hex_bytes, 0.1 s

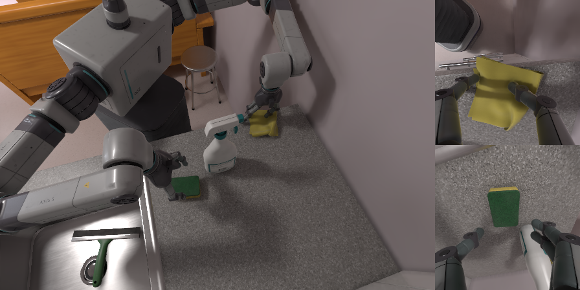R -110 598 205, 32 95 7, -10 -4 99, 80, tips 0 -49 145, 12 48 147, -12 48 147. L 174 671 485, 6 100 2, 99 -7 15, 63, tips 0 9 145, 12 -55 147, -12 -88 140. Camera 1602, -1 88 47, 100 1 0

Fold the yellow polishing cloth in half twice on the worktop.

80890E7AA8237FB7D38CC8008008008007EC800800800800800800800800800800806800800800800800800800800800
